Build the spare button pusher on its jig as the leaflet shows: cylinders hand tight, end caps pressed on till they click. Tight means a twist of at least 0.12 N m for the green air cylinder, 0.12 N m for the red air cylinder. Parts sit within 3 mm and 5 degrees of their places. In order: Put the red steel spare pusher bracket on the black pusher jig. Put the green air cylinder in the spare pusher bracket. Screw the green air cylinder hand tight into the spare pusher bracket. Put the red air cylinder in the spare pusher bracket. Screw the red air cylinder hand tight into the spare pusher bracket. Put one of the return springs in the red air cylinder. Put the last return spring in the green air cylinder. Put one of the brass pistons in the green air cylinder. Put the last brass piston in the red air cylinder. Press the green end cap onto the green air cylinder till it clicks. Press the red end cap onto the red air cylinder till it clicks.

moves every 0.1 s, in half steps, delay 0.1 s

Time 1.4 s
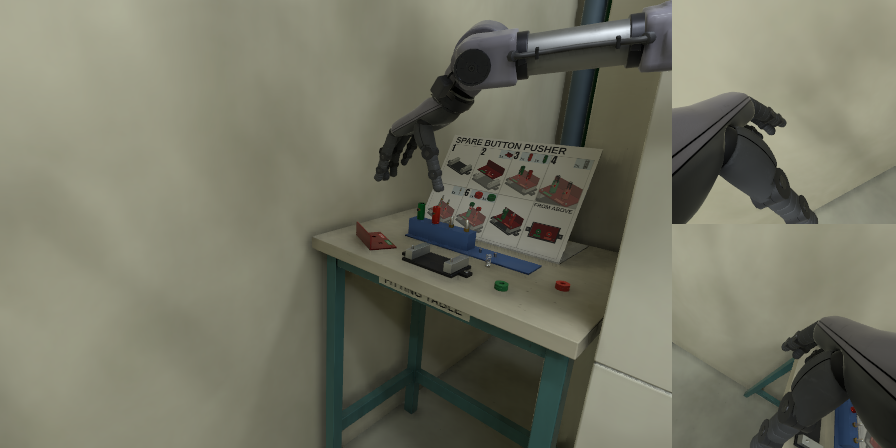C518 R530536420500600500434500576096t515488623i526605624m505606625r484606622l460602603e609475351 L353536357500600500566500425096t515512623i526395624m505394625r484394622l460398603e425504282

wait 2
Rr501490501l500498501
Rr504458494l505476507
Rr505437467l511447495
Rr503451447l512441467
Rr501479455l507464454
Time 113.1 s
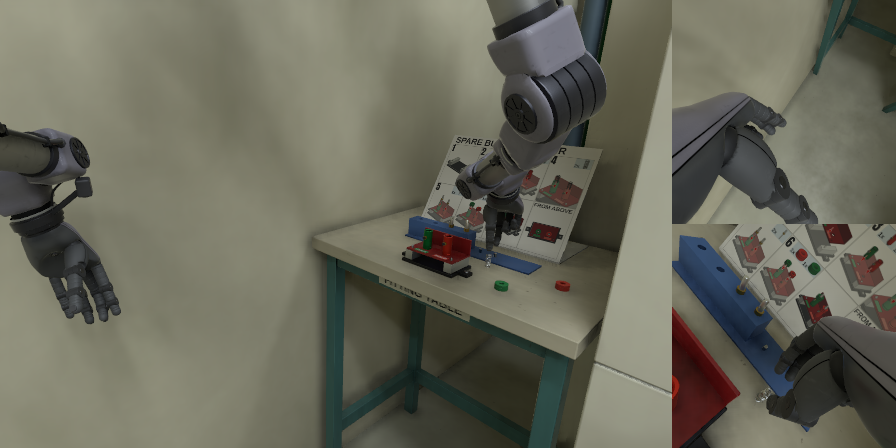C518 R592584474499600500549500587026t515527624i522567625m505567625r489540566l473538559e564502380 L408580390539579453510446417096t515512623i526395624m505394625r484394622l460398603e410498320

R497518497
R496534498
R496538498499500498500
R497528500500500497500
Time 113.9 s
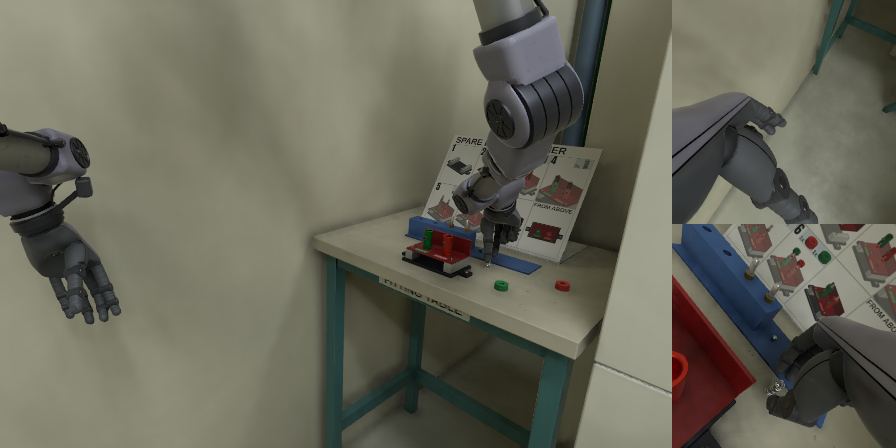C518 R592591474501600500549500587026t515527624i522567625m505567625r489540566l473538559e560504383 L408580390539579453510446417096t515512623i526395624m505394625r484394622l460398603e410498320

Rt500504500i500496500m500495500
Ri500496500
Rt500504500i500495500m500495500
Rt500503500i500495500m500495500
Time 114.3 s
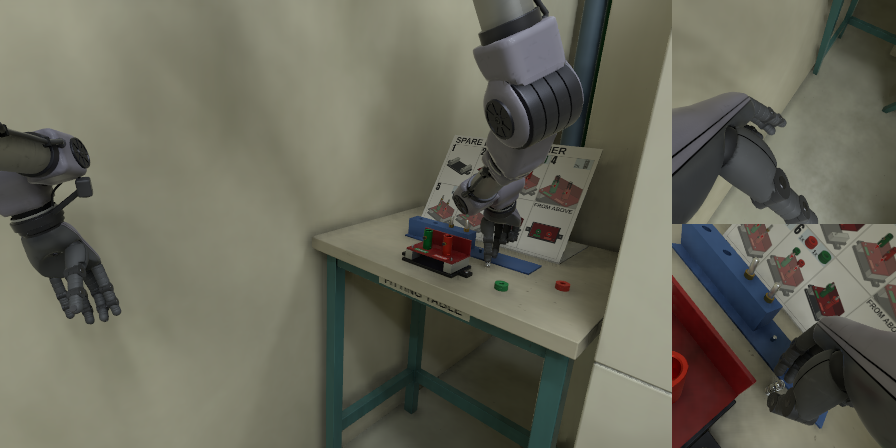C518 R592591474501600500549500587019t515530624i522564625m505563625r489540566l473538559e560504383 L408580390539579453510446417096t515512623i526395624m505394625r484394622l460398603e410498320

Rt500503500i500495500m500495500
Rt500503500i500495500m500495500
Rt500504500i500495500m500495500
Rt500504500i500495500m500495500
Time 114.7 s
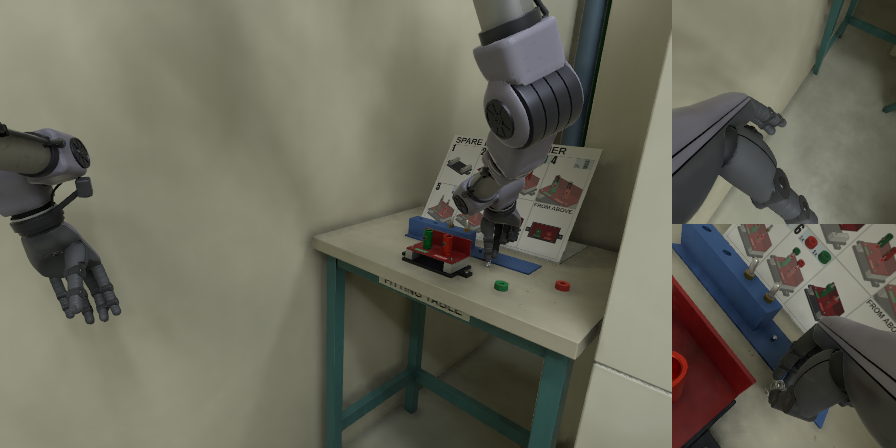C518 R592591474501600500549500587010t515533624i521558625m505557625r489540566l473538559e560504383 L408580390539579453510446417096t515512623i526395624m505394625r484394622l460398603e410498320

Rt500499500i500500499m500495500
Rt500503499i500497499m500499499
Rt501509497i500496498m500499498r500500497l500500498
Rt501507498i500497499m500501499
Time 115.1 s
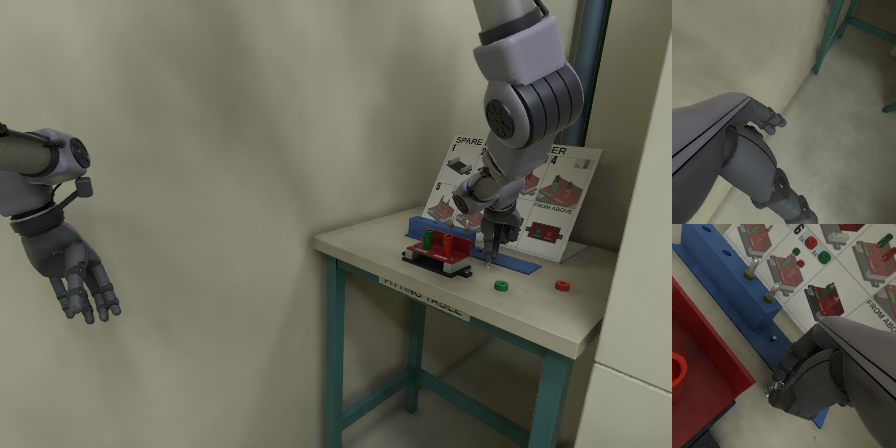C518 R592591474501600500549500587007t515533625i521556625m505553626r489540566l473538559e560504383 L408580390539579453510446417096t515512623i526395624m505394625r484394622l460398603e410498320

Ri500497499m500499499r500500497l500500497
Ri500496499r500500497
Rl500500498
Rr500501498l500501498
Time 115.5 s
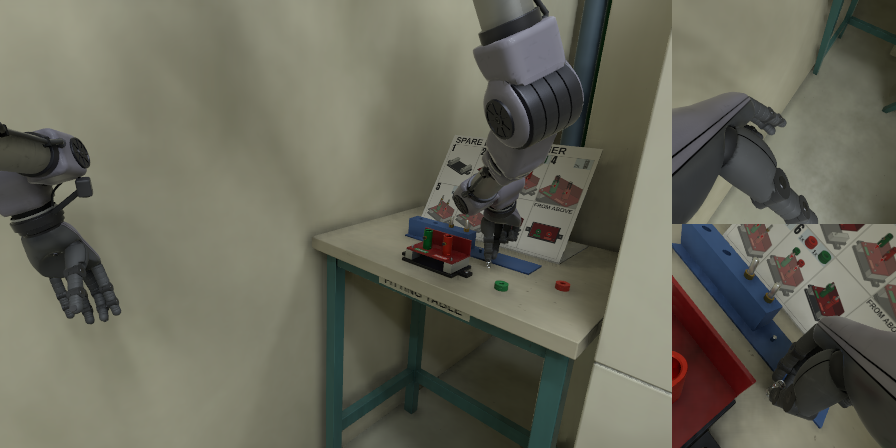C518 R592591474501600500549500587006t515535624i521556625m505554625r489540562l473538556e560504383 L408580390539579453510446417096t515512623i526395624m505394625r484394622l460398603e410498320

R500498500
R500486500r500501499
R500470500
R496446501i500495499r500500499l500500499
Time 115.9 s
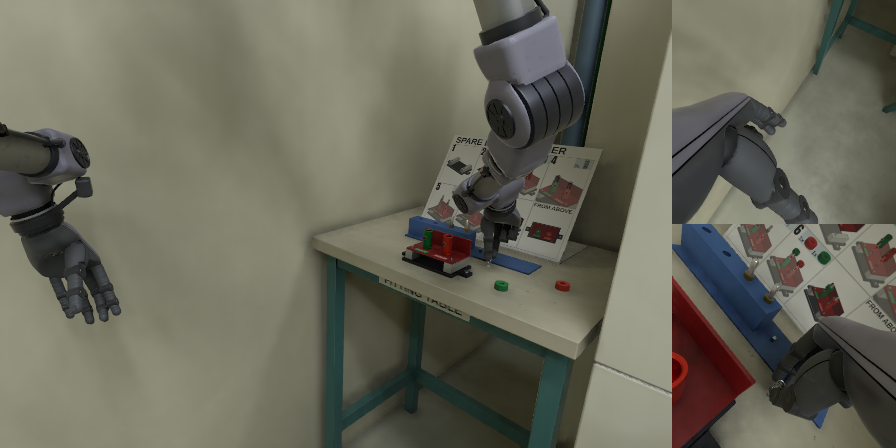C518 R592590474501600500549500587006t515535624i521556626m505554625r488541560l473539554e561504383 L408580390539579453510446417096t515512623i526395624m505394625r484394622l460398603e410498320

R487430500
R470424499t500506498m500498499r500500499
R451426497t500507498i500495498m500497499l500501499
R432442494r500501499
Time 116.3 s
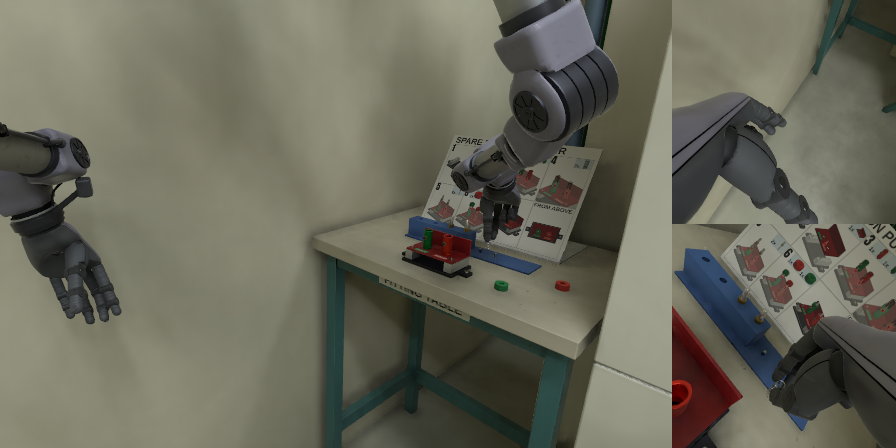C518 R589577474501600500549499587005t515535624i521556626m505554625r488541559l473539553e566500376 L408580390539579453510446417096t515512623i526395624m505394625r484394622l460398603e410498321

R420462491
R411474491500500503500t501507498
R418484493
R444504495
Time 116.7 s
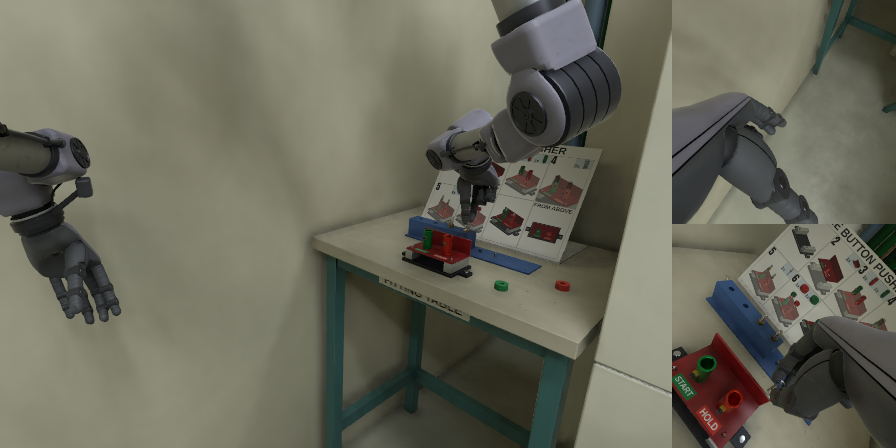C518 R573567472501600500549499587005t515535624i521556626m505554625r488542558l472540553e561502370 L408580390539579453510446417096t515512623i526395624m505394625r484394622l460398603e410498321

R472522498
R490520501
hold
R500502500
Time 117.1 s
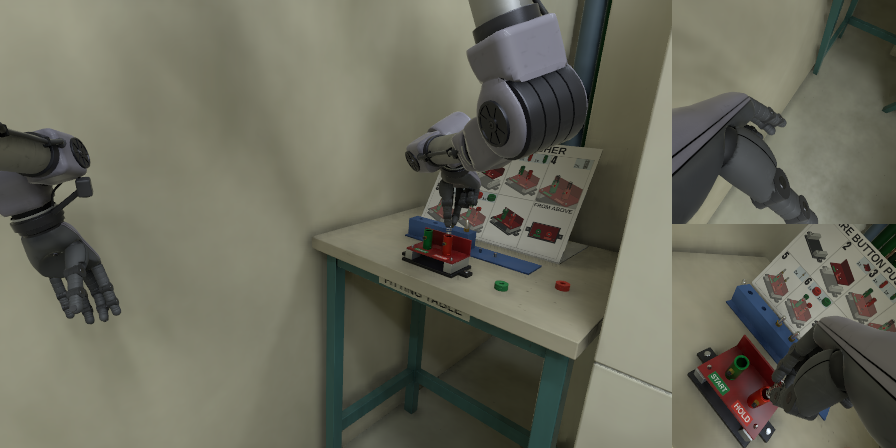C518 R565569471500600500549500587005t515535624i521556626m505554625r488542558l472540553e553506369 L408580390539579453510446417096t515512623i526395624m505394625r484394622l460398603e410498321

hold
hold
R501504502
R501508502
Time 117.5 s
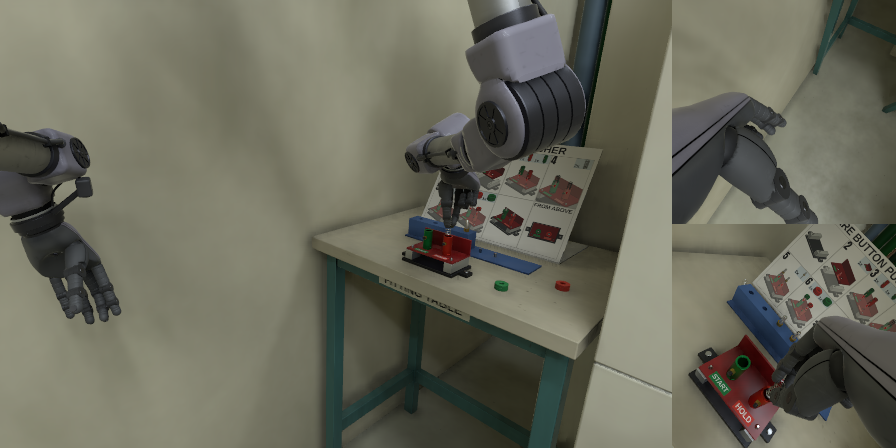C518 R565570471500600500549500587005t515535624i521556626m505554625r488542558l472540553e553506369 L408580390539579453510446417096t515512623i526395624m505394625r484394622l460398603e410498321

R500510500
R500510500
R500510500t502507498m500498499r500500499
R500510500
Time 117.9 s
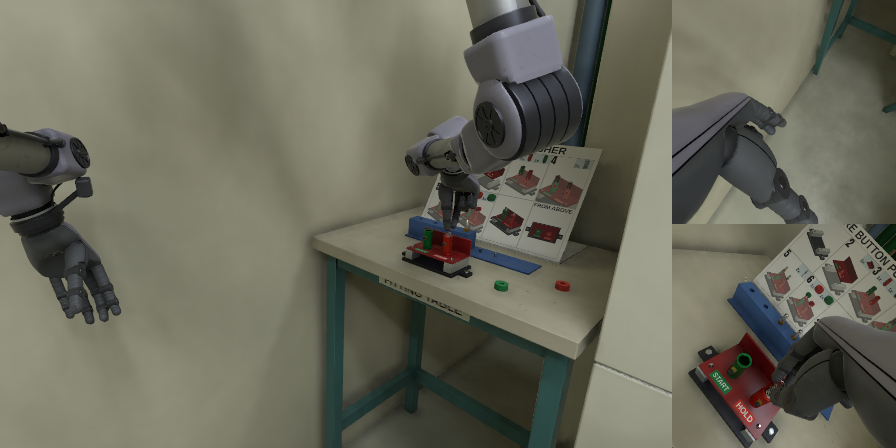C518 R565572471500600500549500587005t515535624i521556626m505554625r488542558l472540553e552506370 L408580390539579453510446417096t515512623i526395624m505394625r484394622l460398603e410498320

R500512497
R500510500
R500510500
R500510500
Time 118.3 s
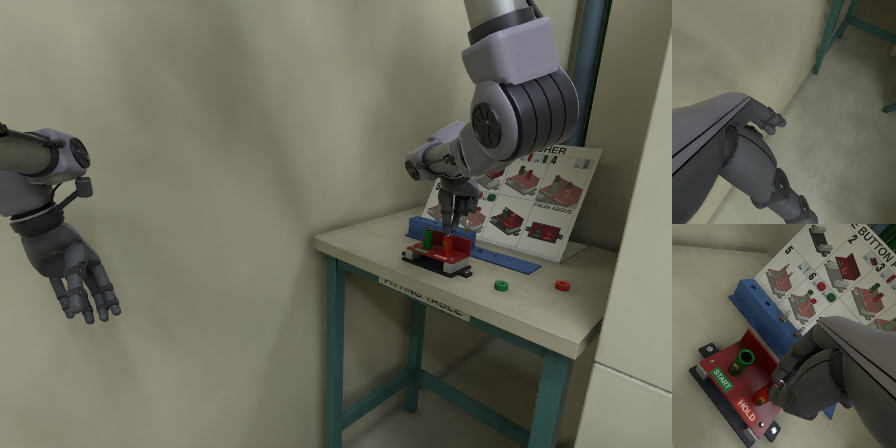C518 R565574471500600500549500587005t516535624i521556626m505554625r488542557l472540553e551506370 L408580390539579453510446417096t515512623i526395624m505394625r484394622l460398603e410498320

R500508500
hold
hold
hold
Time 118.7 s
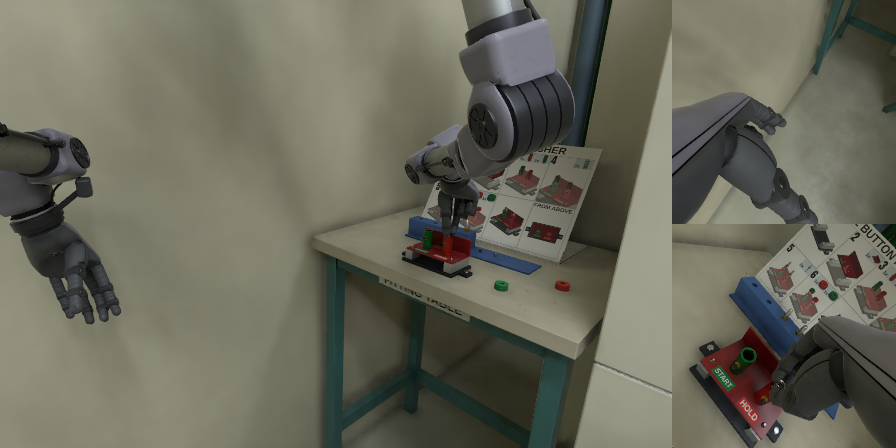C518 R565575471500600500549500587005t516535624i521556626m505554625r488542557l472540553e551507371 L408580390539579453510446417096t515512623i526395624m505394625r484394622l460398603e410498320

Rt500505499m500499500
Rt500502500i500499500
Rt500499500i500501500m500501500
hold
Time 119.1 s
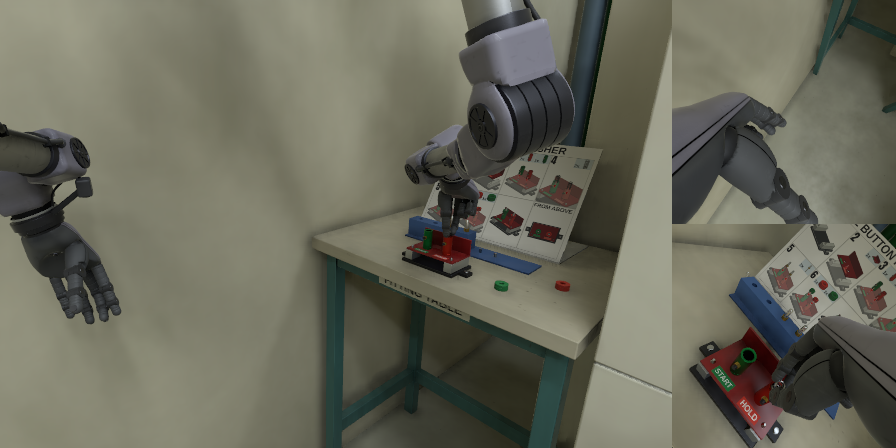C518 R565575471500600500549500587006t515534624i521557626m505554625r488542557l472540553e551507371 L408580390539579453510446417096t515512623i526395624m505394625r484394622l460398603e410498320

Ri500501500m500501500
Rt500499500i500501500m500501500
Rt500497500i500503500m500504500
hold
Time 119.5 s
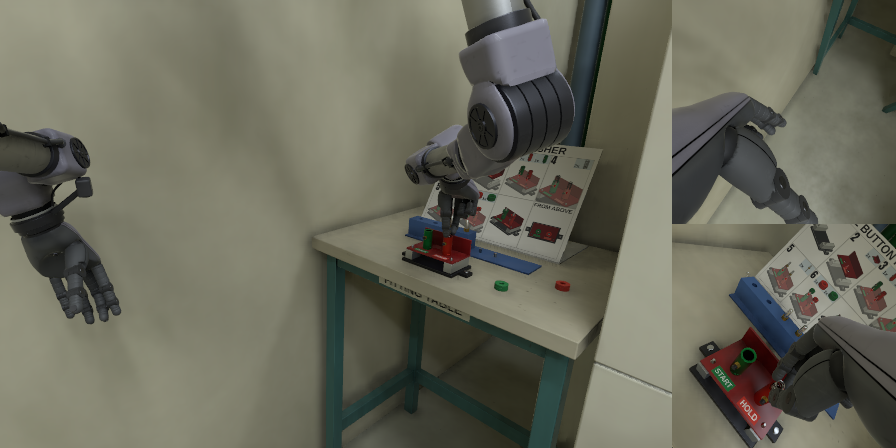C518 R565575471500600500549500587009t515533624i521558626m505555625r488542557l472540553e551507371 L408580390539579453510446417096t515512623i526395624m505394625r484394622l460398603e410498320

Ri500504500m500505500r500499503l500499502
Rm500504500r500499505l500499504
Rt500501500r500499505l500499505
Rr500499505l500499504
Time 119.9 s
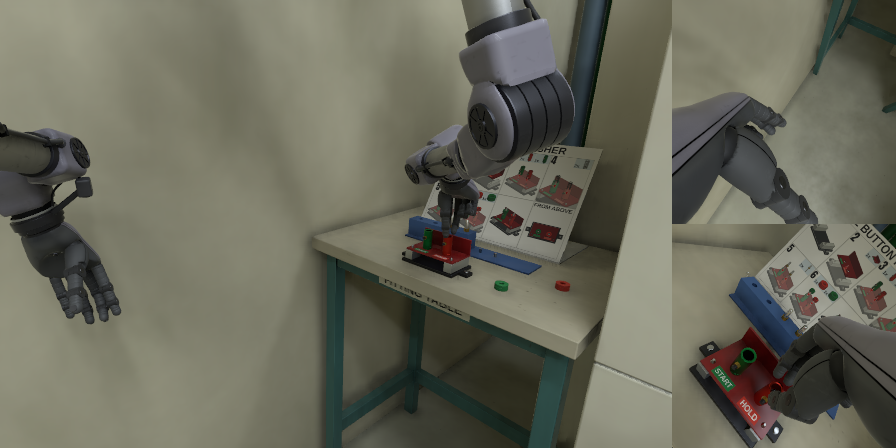C518 R565575471500600500549500587016t515531624i522562626m505561625r488541561l473539555e551507371 L408580390539579453510446417096t515512623i526395624m505394625r484394622l460398603e410498320

Rr500499504l500499503
hold
hold
R500482500t500496500i500503499m500504500
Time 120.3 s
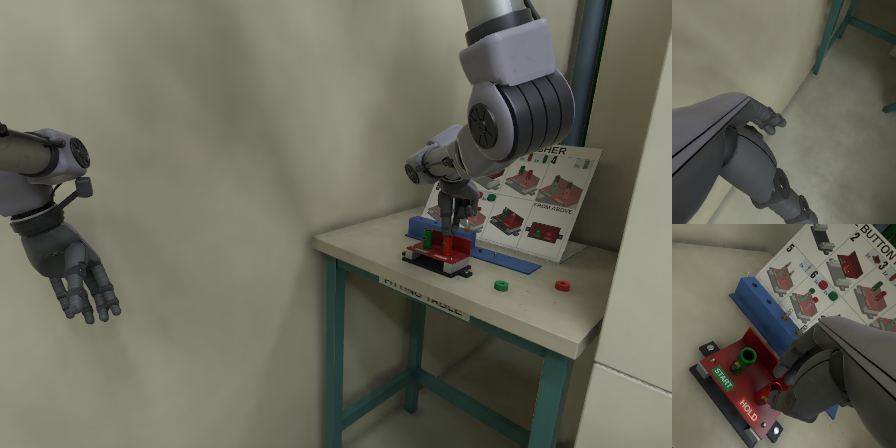C518 R565575471500600500549500587016t515532624i522562626m505562625r489540565l473538559e551507371 L408580390539579453510446417096t515512623i526395624m505394625r484394622l460398603e410498320

R502464506t500495500i500505499m500505500
R511454525
R519454544
R522468552
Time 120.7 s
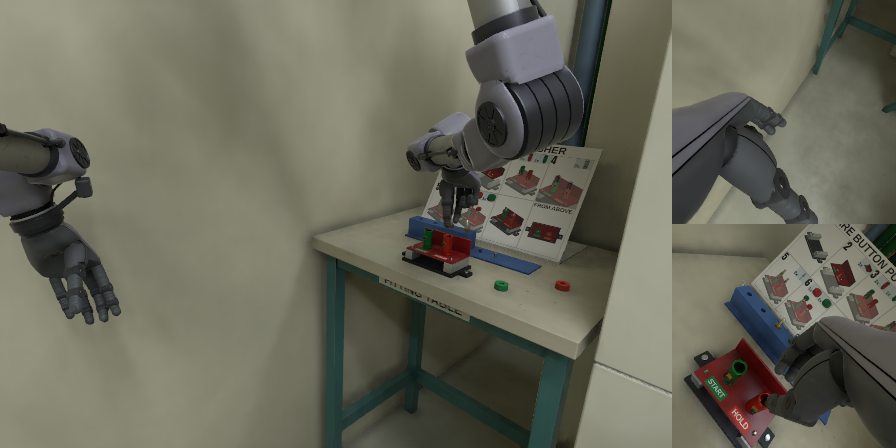C518 R567568474500600500549500587025t515527624i522567625m505567625r489540566l473537559e553506371 L408580390539579453510446417096t515512623i526395624m505394625r484394622l460398603e410498320

R520486543m500501500
R512498527
hold
hold
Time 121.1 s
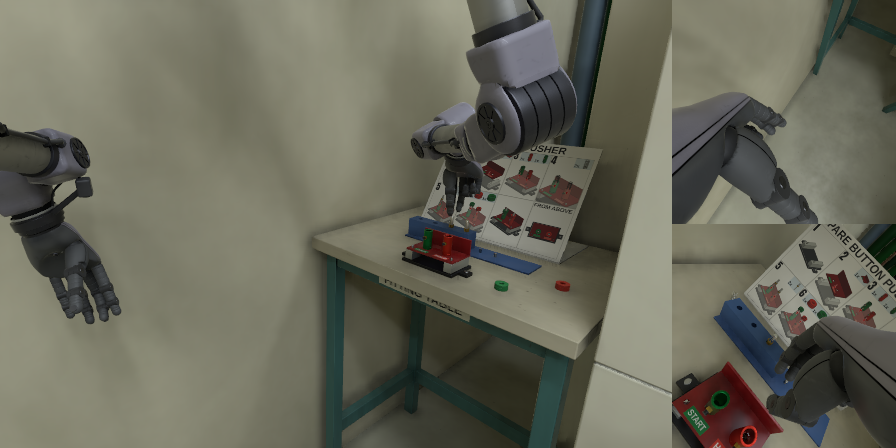C518 R570565482500600500549500587026t515527624i522567625m505568625r489540566l473538559e556506379 L408580390539579453510446417096t515512623i526395624m505394625r484394622l460398603e410498320

hold
B503497504
B511489515
B523478530
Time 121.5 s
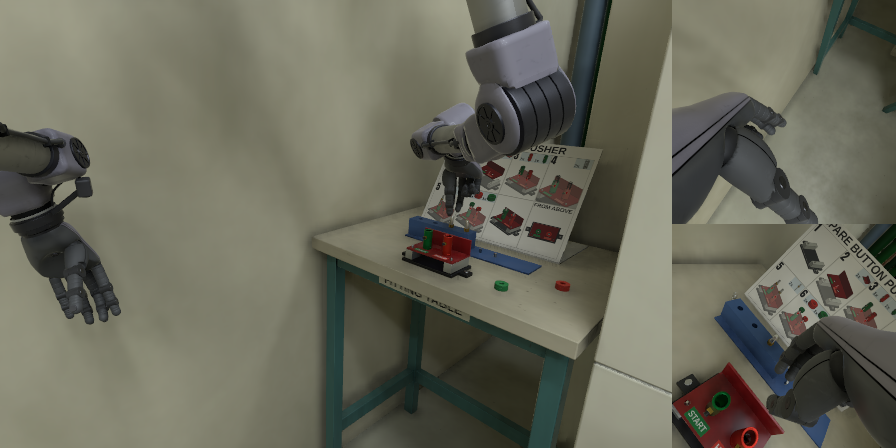C518 R570566483500600500548500587026t515527624i522567625m505568625r489540566l473537559e556506380 L408580390539579453510446417096t515512623i526395624m505394625r484394622l460398603e411498321

B534468543
B539464549
B539464550
B533470542
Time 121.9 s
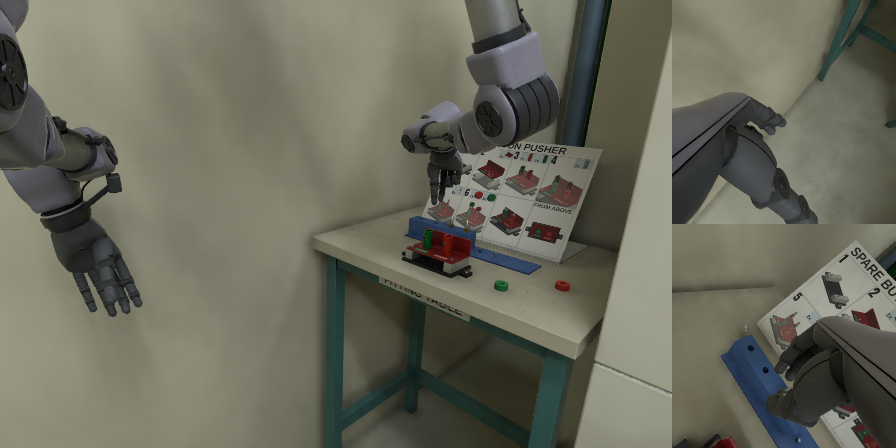C518 R565565511500600500537500593026t515527624i522567625m505568625r489540566l473537559e563506403 L416580399545579458521446419096t515512623i526395624m505394625r484394622l460398603e425497328

B521480527
hold
hold
hold
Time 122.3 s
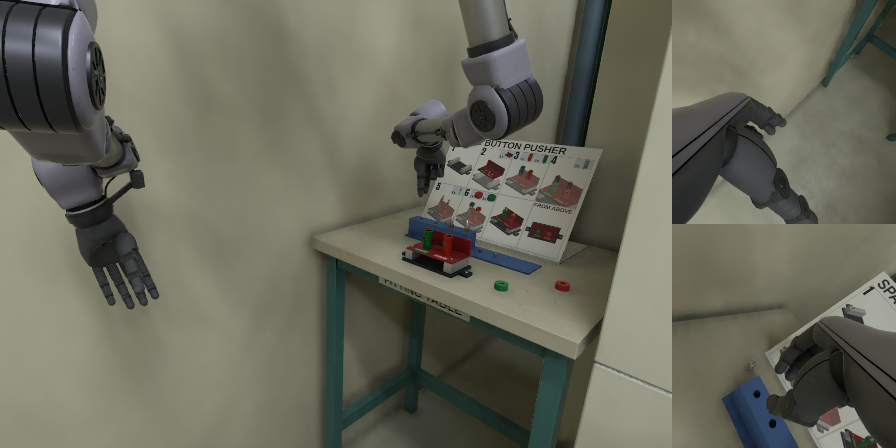C518 R562565526500600500531500595026t515527624i522567625m505568625r489540566l473538559e568506422 L421580404547579462526446420096t515512623i526395624m505394625r484394622l460398603e436498336

hold
hold
hold
R500502503
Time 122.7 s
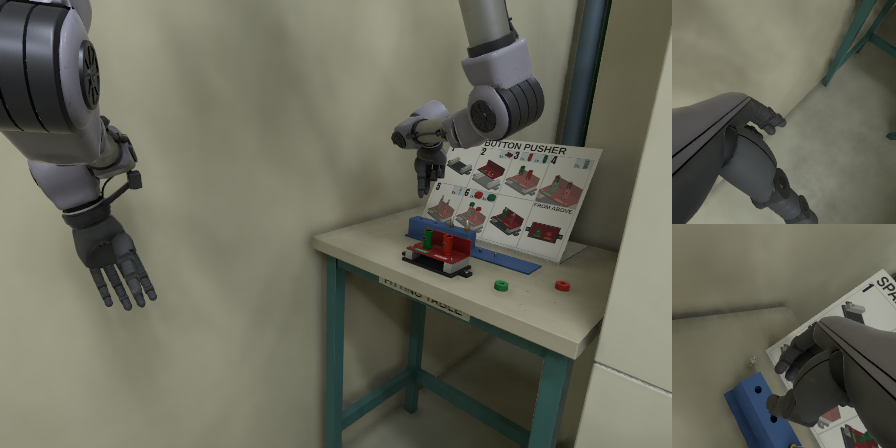C518 R561565525500600500531500595026t515527624i522567625m505568625r489540566l473538559e567506421 L420580403547579461526446420096t515512623i526395624m505394625r484394622l460398603e436498335

R500510518500504500500
R500522537500508500500
R499536558500514500500
R501544572500518500500
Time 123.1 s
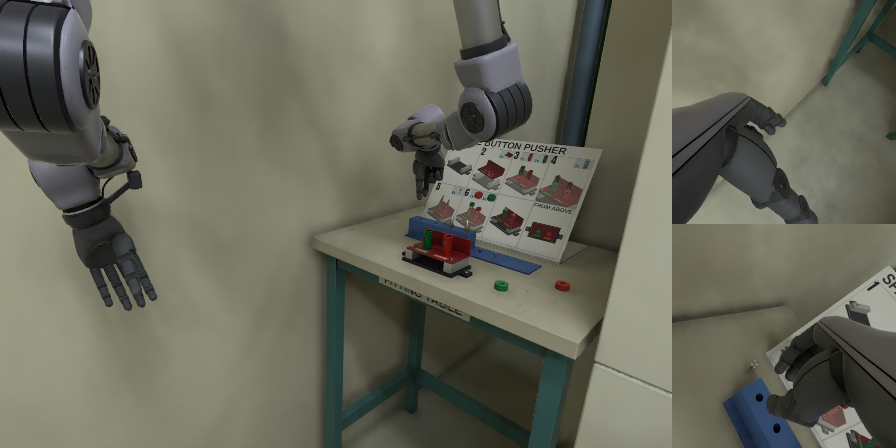C518 R561568530500600500535500594026t515527624i522567625m505568625r489540566l473537559e565507425 L420580403547579461526446420096t515512623i526395624m505394625r484394622l460398603e436498335

R499550577500520500500
R498552569502518499500
R499548548500514497500
R501538526500508497500
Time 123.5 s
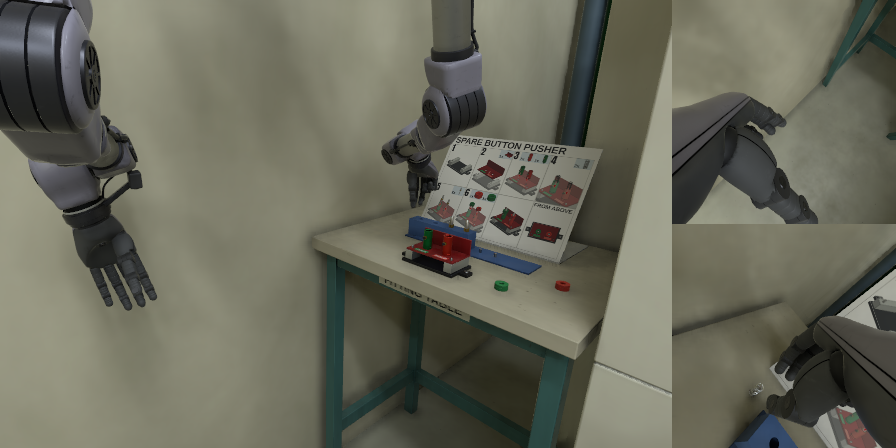C518 R561579544499600500546500589026t515527624i522567625m505568625r489540566l473538559e553507442 L420580403547579461526446420096t515512623i526395624m505394625r484394622l460398603e436498335

R501524510
hold
hold
hold
